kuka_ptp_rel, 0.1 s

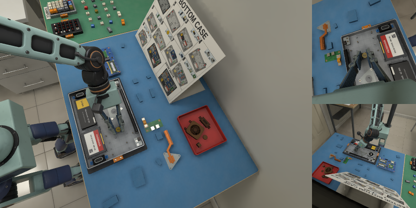R joints 2 21 8 120 -44 55 -48, 424 -112 31, -4 -53 -85, -100 9 -1, 19. Torso joints 229. Camera 451 -280 632, 24 30 -92, 89 -45 8

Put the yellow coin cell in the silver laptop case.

PTP_REL {A1 -0.02, A2 0.11, A3 0.01, A4 -0.12, A5 0.01, A6 0.03, A7 0.01}
GRIP(15.3)
